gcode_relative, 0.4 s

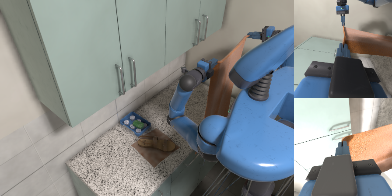R 289 -487 1603, 97 1 -24, -24 0 -97, 3. L 301 -121 1600, 0 -100 0, 0 0 -100, 3. Camera -166 847 2271, 52 -54 -66, -74 -68 -3

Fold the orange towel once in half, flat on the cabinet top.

T1 G91 G1 X-0.8 Y0.0 Z0.0 A0.0 B0.0 C0.0 S0.8
T2 G91 G1 X-0.3 Y0.0 Z0.0 A0.0 B0.0 C0.0 S0.0
